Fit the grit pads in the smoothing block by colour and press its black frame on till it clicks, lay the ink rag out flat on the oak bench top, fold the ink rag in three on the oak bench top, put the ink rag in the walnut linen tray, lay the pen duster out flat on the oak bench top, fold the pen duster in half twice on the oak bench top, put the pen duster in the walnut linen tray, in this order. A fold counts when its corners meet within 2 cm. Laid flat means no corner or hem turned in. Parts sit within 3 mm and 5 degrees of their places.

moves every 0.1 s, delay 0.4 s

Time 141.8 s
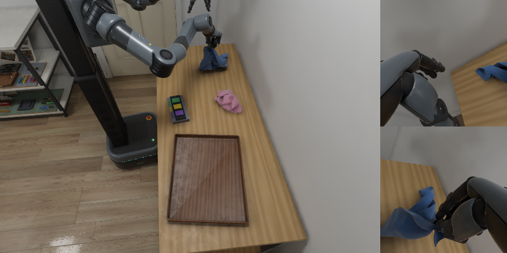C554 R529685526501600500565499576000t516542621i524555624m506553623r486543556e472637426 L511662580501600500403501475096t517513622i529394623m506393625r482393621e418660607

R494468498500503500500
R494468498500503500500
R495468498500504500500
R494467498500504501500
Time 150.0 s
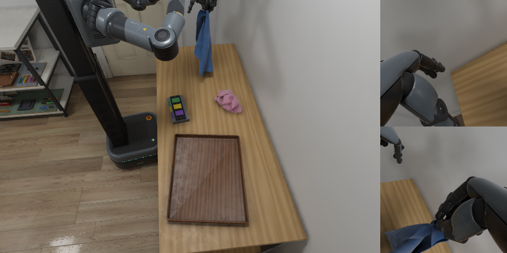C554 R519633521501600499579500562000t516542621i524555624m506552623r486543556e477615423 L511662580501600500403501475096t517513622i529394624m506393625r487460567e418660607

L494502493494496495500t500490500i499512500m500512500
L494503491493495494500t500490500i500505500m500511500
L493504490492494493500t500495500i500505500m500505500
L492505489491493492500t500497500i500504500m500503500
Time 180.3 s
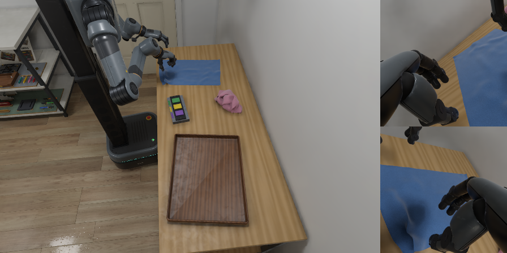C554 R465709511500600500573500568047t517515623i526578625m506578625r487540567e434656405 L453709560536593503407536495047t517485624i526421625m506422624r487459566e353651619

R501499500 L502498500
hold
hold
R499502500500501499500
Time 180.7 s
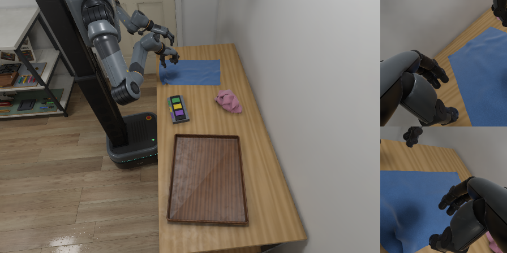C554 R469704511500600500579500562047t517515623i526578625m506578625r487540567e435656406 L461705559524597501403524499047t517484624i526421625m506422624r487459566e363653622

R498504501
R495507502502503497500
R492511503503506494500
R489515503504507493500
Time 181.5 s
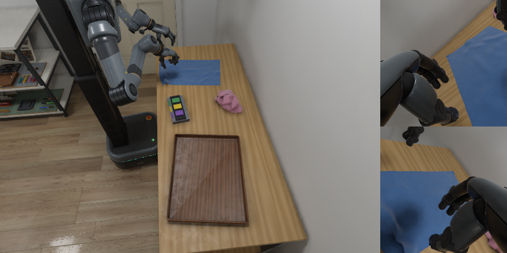C554 R467707511505600502582495557047t517515623i526578625m506578625r487540567e431659407 L462705559522598501402522500047t517485624i526421625m506422624r487459566e364653622

R492520501504508492500
R494520500504508491500
R495520500504507492500
R496521501503504495500
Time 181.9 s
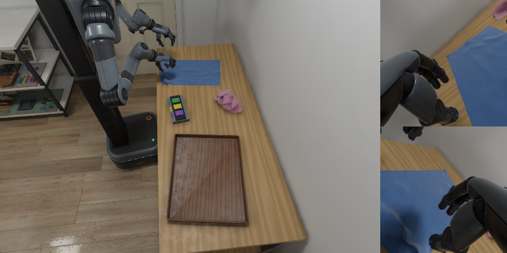C554 R463714513518598507587481545047t517515623i526578625m506578625r487540567e419665409 L461705559522598501402522500047t517485624i526421625m506422624r487459566e364653622

R498521500
R500518500
R501516500
R500510500
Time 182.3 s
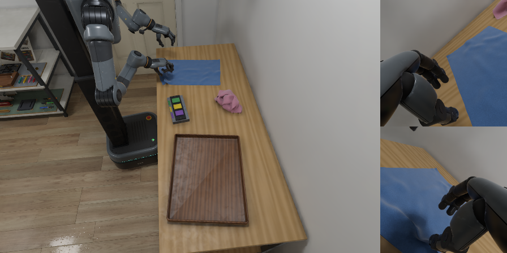C554 R461723513531594510588467534047t517515623i526578625m506578625r487540567e412668412 L461705559522598501402522500047t517485624i526421625m506422624r487459566e364653622

R500505500
hold
Rt500499501
hold
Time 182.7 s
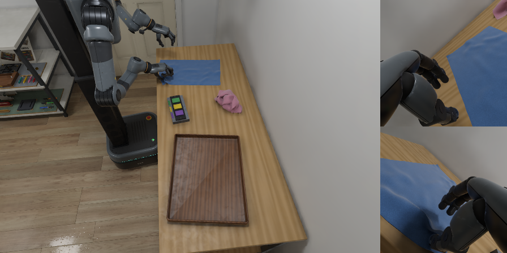C554 R460731513533594511588465532047t517515623i526578625m506578625r487540567e411670414 L461705559522598501402522500047t517485624i526421625m506422624r487459566e364653622

hold
R499502499
R498502499t501498500
R495502500e501500500
R493501500
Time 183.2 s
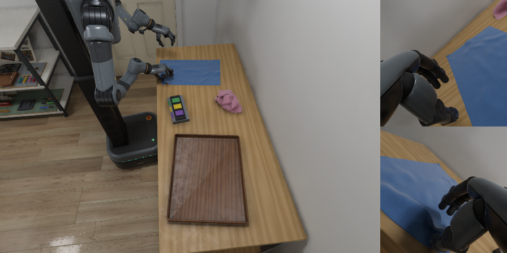C554 R460732513533594511588466532046t516516624i526578625m506578625r487540567e411670415 L461705559522597501402522500047t517485624i526421625m506422624r487459566e364653622

R492501500t501495501
R491501500
R491501499
R491501499t500495500
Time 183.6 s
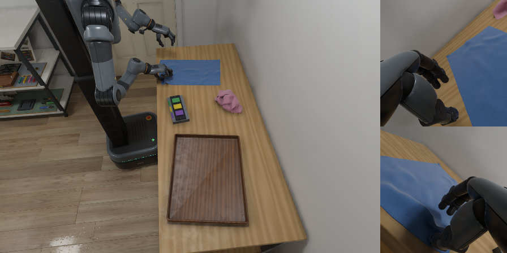C554 R459732513533594511588466532044t517518623i526578625m506578625r487540567e411670414 L461705559522598501402522500047t517485624i526421625m506422624r487459566e364653622

R491502499
R491502500
R493502500
R496501500t499495500
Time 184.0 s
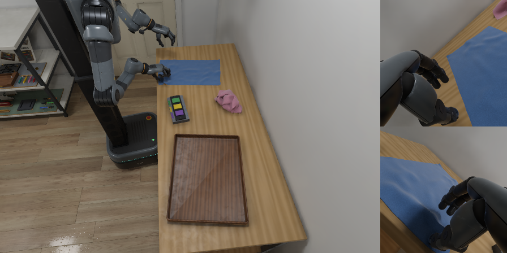C554 R455732513533594511588465532045t517516624i526578625m506578625r487540567e410670414 L461705559522597501402522500047t517485624i526421625m506422624r487459566e364653622

hold
hold
R499502499
hold
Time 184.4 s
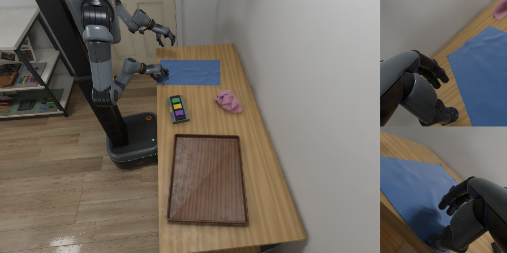C554 R453732513533594511588465532046t517516624i526578625m506578625r487540567e408670414 L461705559522598501402522500047t517485624i526421625m506422624r487459566e364653622

hold
R499501499
R499500499
R500498499t500497500
R500495500 L500500500500500501500
R500489500t500501500
R501485500500501501500t500503500 L500500500500501501500
R503481500e501497497 L500500500501502501500
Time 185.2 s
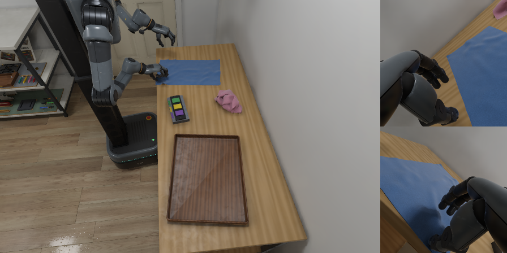C554 R452731513533594511588466532048t517514624i526578625m506578625r487540567e408670414 L461705559522598501402522500047t517485624i526421625m506422624r487459566e364653622

R506476499499502502500 L501500500501502501500
R512473498499502503500 L506500500500501502500
R517472497499502504500 L513499500500501502500
R522476497499503504500e509501501 L522498500500502502500e524503503
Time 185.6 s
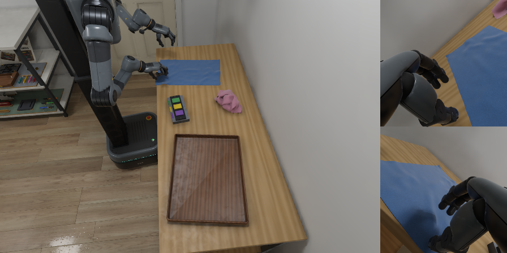C554 R452727513532594511589466532049t517513624i526578625m506578625r487540567e407669413 L461705559521598501402521500047t517485624i526421625m506422624r487459566e365653622

R525481498499503504500 L530498500500502502500
R528485498499503504500 L533498500500502503500
R531486498499503504500 L533498500499502503500
R533488497499503503500e519503506 L532498500499502502500
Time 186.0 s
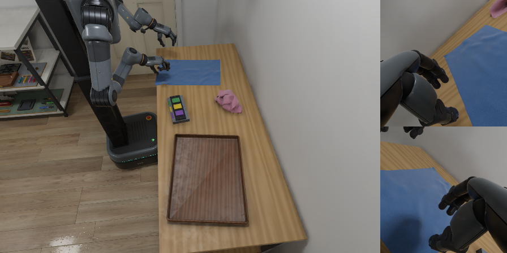C554 R457716513528596509591470530047t517514624i526578625m506578625r487540567e408668412 L464705559519598501402519502047t517485624i526421625m506422624r487459566e368653623

R535490496499503503500 L531499500500502501500
R537491496499503504500 L532499500500502502500
R537493496499503504500 L533499499500502502500
R537495496499503503500e523500507 L533500499500502502500e530498495
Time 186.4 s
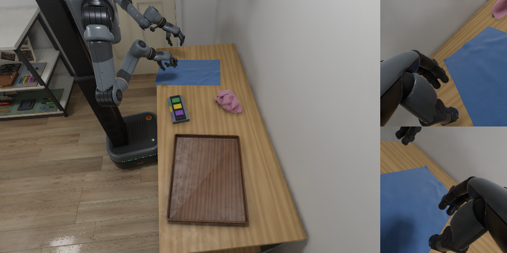C554 R469709512522597507594477526047t517514624i526578625m506578625r487540567e413670414 L477704560515599500401515506047t517485624i526421625m506422624r487459566e381655623

R536497496500503503500 L532501499500502502500
R535499497499503504500 L532501499500502502500
R534500497499503504500 L531503499500502502500
R534501498499503504500 L532504499500502501500
